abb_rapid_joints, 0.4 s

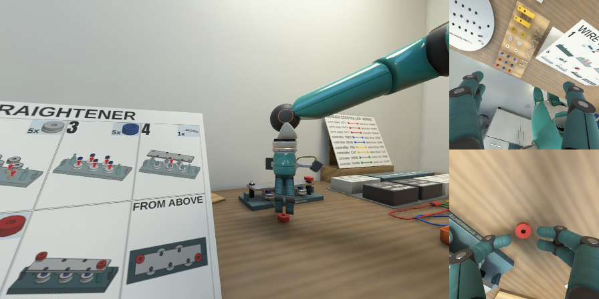R joints 86 105 -88 118 98 -69 -88, 362 -429 33, -1 0 -100, -47 88 0, 37, tips 0 -28 130, 12 26 131, -12 27 131. L joints 131 69 -84 71 -65 114 -55, 488 283 377, 0 0 -100, 0 -100 0, 126, tips 0 75 145, 12 -74 147, -12 -74 147. Torso joints 464. Base. Head -41 2. Camera 176 -60 202, 75 -66 -4, -66 -75 0
T_ROB_R: MoveAbsJ [85.9,104.7,-88.1,117.7,97.5,-68.6,-87.6], vmax, fine, tool0;
T_ROB_R: g_MoveTo 36.9;
T_ROB_R: Set_thumb [0.0,-27.6,129.8];
T_ROB_R: Set_index [11.5,26.3,130.6];
T_ROB_R: Set_middle [-11.5,26.6,130.6];
T_ROB_L: MoveAbsJ [131.2,68.7,-83.8,70.8,-64.8,114.3,-55.3], vmax, fine, tool0;
T_ROB_L: g_MoveTo 126.1;
T_ROB_L: Set_thumb [0.0,75.1,145.4];
T_ROB_L: Set_index [11.5,-74.1,146.5];
T_ROB_L: Set_middle [-11.5,-74.1,146.5];
Set_torso [464.3];
Set_base [0.0,0.0,0.0];
Set_head [-41.3,2.1];

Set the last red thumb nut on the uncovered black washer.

T_ROB_R: MoveAbsJ [85.3,104.4,-88.3,117.6,97.1,-67.8,-87.3], vmax, fine, tool0;
T_ROB_R: g_MoveTo 36.8;
T_ROB_R: Set_thumb [0.0,-27.5,129.8];
T_ROB_R: Set_index [11.5,26.8,130.5];
T_ROB_R: Set_middle [-11.5,26.5,130.6];
Set_base [-0.1,-0.1,0.0];
Set_head [-41.2,2.1];
